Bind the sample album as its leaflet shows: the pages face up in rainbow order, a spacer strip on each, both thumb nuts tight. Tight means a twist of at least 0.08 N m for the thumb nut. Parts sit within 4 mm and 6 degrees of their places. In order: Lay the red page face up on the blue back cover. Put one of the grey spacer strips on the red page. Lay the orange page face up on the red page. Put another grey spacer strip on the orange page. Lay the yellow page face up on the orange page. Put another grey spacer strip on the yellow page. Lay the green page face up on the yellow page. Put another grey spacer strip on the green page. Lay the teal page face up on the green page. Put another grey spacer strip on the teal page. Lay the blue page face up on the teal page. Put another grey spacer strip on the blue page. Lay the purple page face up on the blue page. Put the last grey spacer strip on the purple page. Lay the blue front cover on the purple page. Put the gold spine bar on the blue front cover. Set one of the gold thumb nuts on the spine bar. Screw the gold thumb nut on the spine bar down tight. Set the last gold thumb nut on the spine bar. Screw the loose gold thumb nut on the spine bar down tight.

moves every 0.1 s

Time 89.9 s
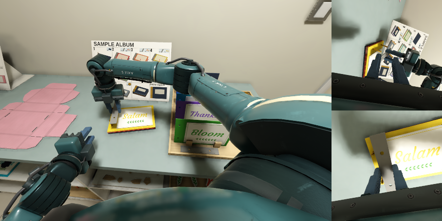C544 R441603362499600499599501513027e514548342 L432591324487533593496406533026e394591214 E464544

R495501499
R489502498
R486502497
R488501498501500499500
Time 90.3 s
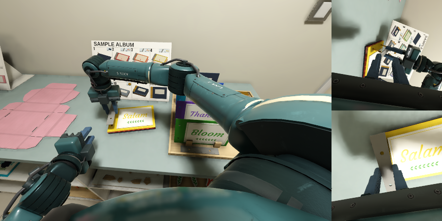C544 R437604361499600499599501512027e510548341 L432591324487533593496406533026e394591214 E464544

R493502499
R497503500
R500503501
R500502501
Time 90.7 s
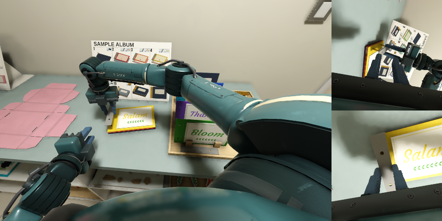C544 R435605361500600500599500513027e507548339 L432591324487533593496406533026e394591214 E464544

R500502500
R499502498
R500502498
R501501499
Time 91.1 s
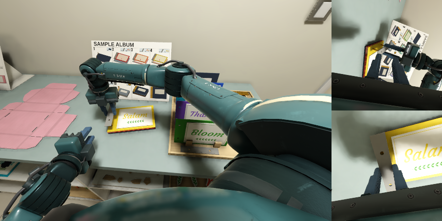C544 R435606361500600500599500513027e507549339 L432591324487533593496406533026e394591214 E464544

R502501501
R501501501
R500502501
R499502500
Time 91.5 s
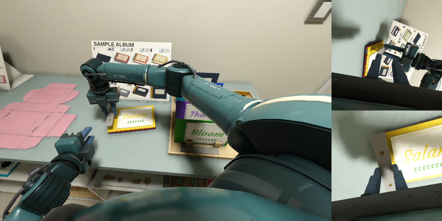C544 R436606361500600500599500513027e508549339 L432591324487533593496406533026e394591214 E464544

R499503500
R500502499
hold
R500500500
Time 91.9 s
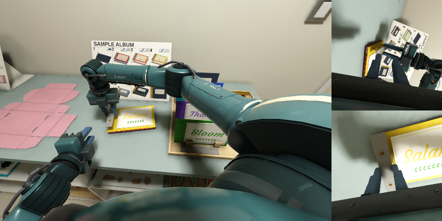C544 R436607361500600500599500512027e508549339 L432591324487533593496406533026e394591214 E464544

hold
hold
R500506500
R500512500
R500515500
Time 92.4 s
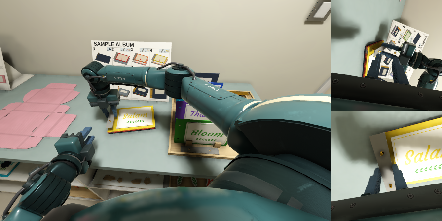C544 R435610361500600500599500513027e507551339 L432591324487533593496406533026e394591214 E464544

R499513501500500500515
R499508501500500501509
R500503500
hold
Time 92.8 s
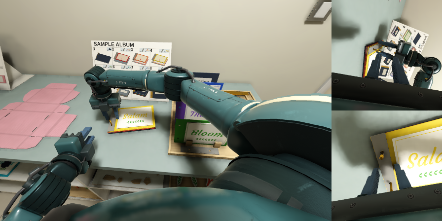C544 R435613361499600500599501513036e507552338 L432591324487533593496406533026e394591214 E464544

R500497500
R500486500
R502473499
R513465496499505501500
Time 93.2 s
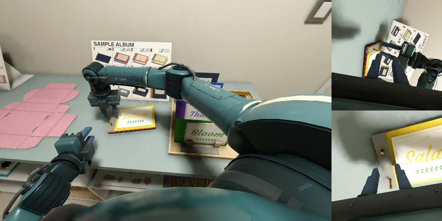C544 R436608361499600500599501513036e508550339 L432591324487533593496406533026e394591214 E464544

R526463493497510503500
R536467490495515504500
R539471488494517505500
R540473487494518505500
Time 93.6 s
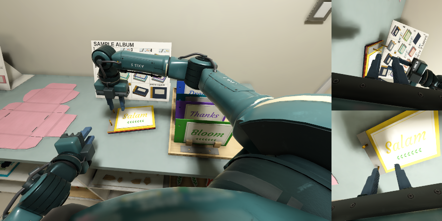C544 R449594357493600495600507493036e526546346 L432591324487533593496406533026e394591214 E464544

R541473487494518504500
R541473486494518504500
R540474486494518505500
R540475486494518505500
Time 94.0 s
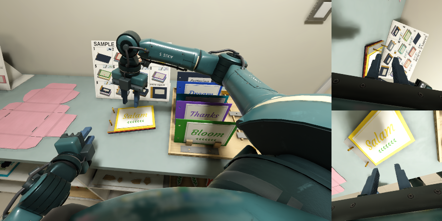C544 R466582351484598491594512467036e547545347 L432591324487533593496406533026e394591214 E464544

R540476487494517505500
R540479486494517505500
R541482486494518505503
R542486486494518504500
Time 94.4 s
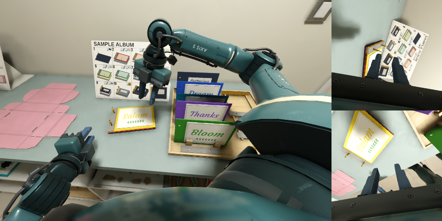C544 R483573345474596489581516444039e568542342 L432591324487533593496406533026e394591214 E464544

R542489487494518505494
R542494487494518505500
R542497487494518505497
R541498487494517505500
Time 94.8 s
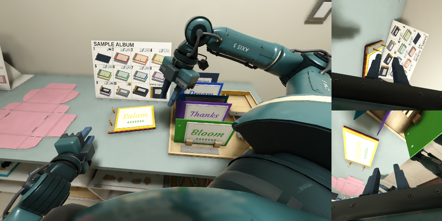C544 R498570340465593490565516426031e590538329 L432591324487533593496406533026e394591214 E464544

R541498487495517505500
R541500487495517504500
R540501487494517505497
R540501487494518505500e531481434
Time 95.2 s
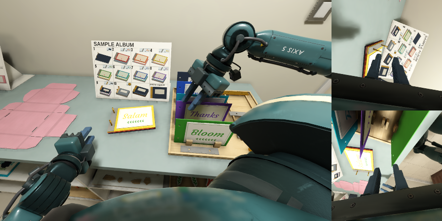C544 R517570334455589493540514409028e609529306 L432591324487533593496406533026e394591214 E464544

R542500488495518505500e524487431
R542500488495517505500
R541501489495517505497
R541501489495517505500
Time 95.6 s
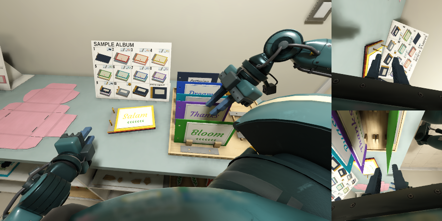C544 R535570328447585500514509401025e617524276 L432591324487533593496406533026e394591214 E464544

R540500489495517505500
R534500491495514503500
R525501494496510502500
R513501497498506501500
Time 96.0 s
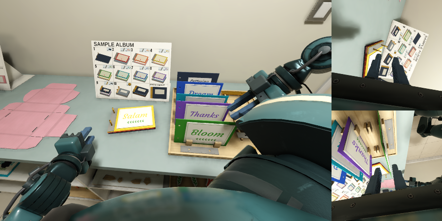C544 R549570324443582506493503400025e616524256 L432591324487533593496406533026e394591214 E464544

R504501498499502500503
hold
R500500501500500500496
R500500501
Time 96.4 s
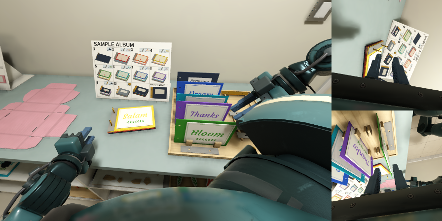C544 R550571324443582507491502400024e616524254 L432591324487533593496406533026e394591214 E464544

R500500500
hold
hold
R500512500
R500524500500499500496
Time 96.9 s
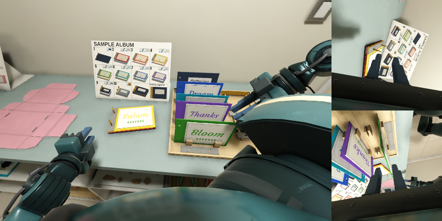C544 R550572324443582507491502400024e616525254 L432591324487533593496406533026e394591214 E464544

R500530500
R501528500e501506504
R500521500
R500513500
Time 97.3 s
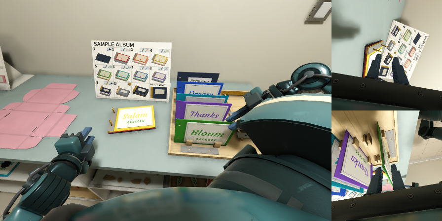C544 R550583324442581506492502400020e616526255 L432591324487533593496406533026e394591214 E464544

R500507500
R500504500
R500502501
hold
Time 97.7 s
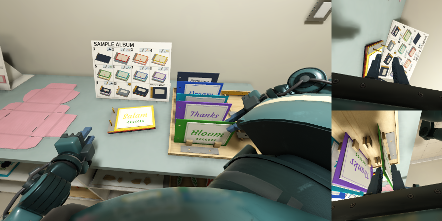C544 R550586324442582506492502400020e616526256 L432591324487533593496406533026e394591214 E464544

hold
R500500500500501500480
hold
R500500500500500500500
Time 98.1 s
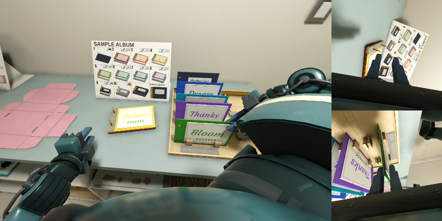C544 R550586324443582507491502400009e616526256 L432591324487533593496406533026e394591214 E464544

hold
hold
hold
R500497500
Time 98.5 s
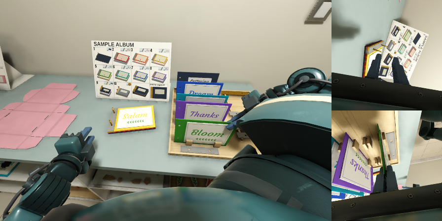C544 R550586324443582506492502400003e616526256 L432591324487533593496406533026e394591214 E464544

R500486500
R500472499
R500458499
R500448500
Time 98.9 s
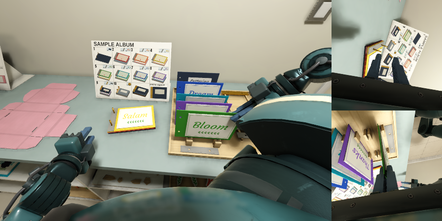C544 R550572324443582507491502400003e616525254 L432591324487533593496406533026e394591214 E464544

R500445501e500499504
R499445501e503508513
R498445502e504507519
R496448503498500501500
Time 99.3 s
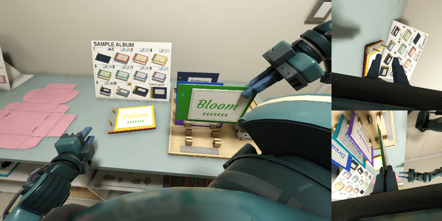C544 R549549324443582507491502400003e616525258 L432591324487533593496406533026e394591214 E464544

R487465509493500501500
R477483516488499501500
R469500522483499502500
R466508524482500502500
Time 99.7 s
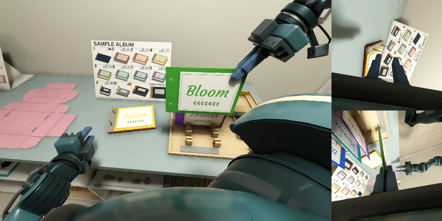C544 R540543331442581490493483402003e616519277 L432591324487533593496406533026e394591214 E464544

R464512525481500502500
R466512523483500501500
R478509515489500501500 Le510509497
Le521519493
